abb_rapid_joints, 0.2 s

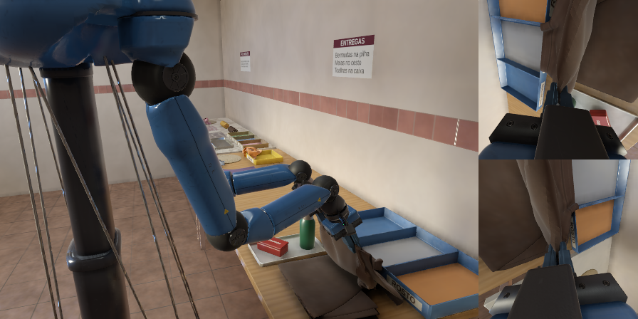R joints -17 13 88 -9 -74 -72, 600 -88 179, 47 -1 -88, 88 0 47, 9. L joints -19 14 87 -9 -74 -71, 603 75 180, 47 0 -88, -88 0 -47, 8. Torso joints 836. Base. Camera 34 -865 720, 26 93 -28, 96 -28 -4
T_ROB_R: MoveAbsJ [-17.3,12.7,87.8,-8.7,-74.0,-71.9], vmax, fine, tool0;
T_ROB_R: g_MoveTo 8.8;
T_ROB_L: MoveAbsJ [-18.7,13.7,86.5,-9.2,-73.5,-71.0], vmax, fine, tool0;
T_ROB_L: g_MoveTo 8.1;
Set_torso [836.5];
Set_base [0.0,0.0,0.0];

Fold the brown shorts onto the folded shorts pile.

T_ROB_R: MoveAbsJ [-19.2,6.8,91.2,-11.7,-67.1,-69.0], vmax, fine, tool0;
T_ROB_R: g_MoveTo 5.3;
T_ROB_L: MoveAbsJ [-20.4,7.4,90.4,-11.9,-66.8,-68.1], vmax, fine, tool0;
T_ROB_L: g_MoveTo 4.6;
Set_base [-0.1,-0.2,0.0];
